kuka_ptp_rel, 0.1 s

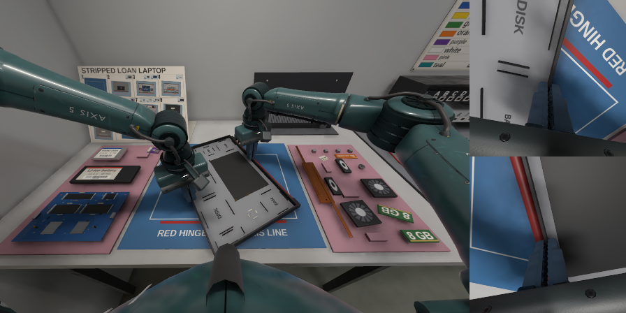R joints 94 20 -95 76 -85 87 -151, 534 -78 38, 0 0 -100, -46 89 0, 3. L joints 126 27 -129 119 -69 58 103, 370 107 37, 0 0 -100, -46 89 0, 3. Torso joints 249. Base. Head -2 41. Camera 114 -3 402, 75 -3 -66, -4 -100 0

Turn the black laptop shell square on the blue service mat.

R: PTP_REL {A1 0.87, A2 2.00, A3 -0.97, A4 3.67, A5 0.38, A6 -0.72, A7 7.11}
R: GRIP(0.4)
L: PTP_REL {A1 -1.24, A2 0.95, A3 0.35, A4 -1.95, A5 -0.09, A6 1.22, A7 -7.72}
L: GRIP(0.3)
SET_torso({t1 1.2})
